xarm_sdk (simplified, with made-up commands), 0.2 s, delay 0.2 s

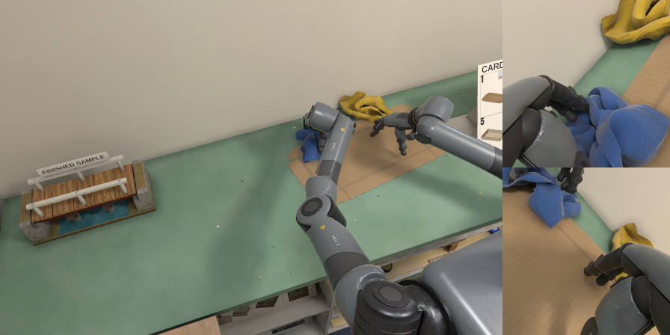R 632 -235 33, 0 0 -100, 97 26 0, 96, tips 17 -13 122, 29 106 123, 6 107 125, -18 107 121. L 754 -40 31, 0 0 -100, -94 34 0, 89, tips 17 7 123, 28 -99 125, 6 -100 125, -17 -100 121. Camera -50 464 1027, 60 -19 -77, -38 -92 -7
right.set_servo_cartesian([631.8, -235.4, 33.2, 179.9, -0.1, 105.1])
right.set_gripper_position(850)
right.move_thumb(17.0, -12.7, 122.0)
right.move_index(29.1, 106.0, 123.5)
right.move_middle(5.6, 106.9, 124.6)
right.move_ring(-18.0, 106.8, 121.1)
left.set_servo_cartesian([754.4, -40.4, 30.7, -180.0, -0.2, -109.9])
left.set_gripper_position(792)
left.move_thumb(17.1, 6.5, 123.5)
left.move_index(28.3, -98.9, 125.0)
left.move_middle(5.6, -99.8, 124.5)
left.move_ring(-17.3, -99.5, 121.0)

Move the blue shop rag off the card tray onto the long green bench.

right.set_servo_cartesian([631.7, -235.2, 33.1, 179.9, -0.1, 105.1])
right.move_thumb(16.8, -12.6, 122.0)
left.set_servo_cartesian([754.6, -41.3, 28.9, -180.0, -0.2, -109.9])
left.set_gripper_position(660)
left.move_thumb(17.1, -1.4, 123.9)
left.move_index(28.1, -91.5, 124.8)
left.move_middle(5.6, -91.8, 124.5)
left.move_ring(-17.0, -91.5, 121.0)
